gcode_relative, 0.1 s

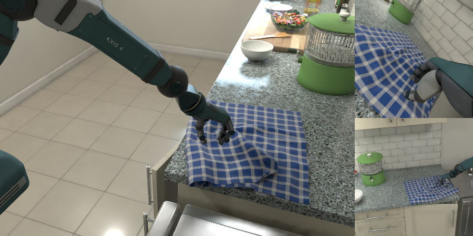R 414 -493 974, 6 1 -100, 49 -87 2, 31, tips 15 24 124, 21 70 126, 4 70 125. Camera -310 -640 1523, 79 27 -55, 33 -94 1

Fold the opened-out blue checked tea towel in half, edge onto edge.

G91 G1 X-12.4 Y-8.2 Z-8.1 A-0.4 B1.2 C-0.4 S31.3
